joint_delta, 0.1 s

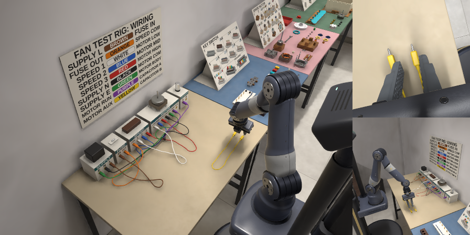R joints 33 28 111 -41 33 89, 349 -281 865, 1 -43 -90, -100 -2 0, 26. Torso joints 448. Base. Camera -7 726 1906, 45 -58 -68, -79 -61 0

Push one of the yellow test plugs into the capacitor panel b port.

R505516503475495539500 B500500500
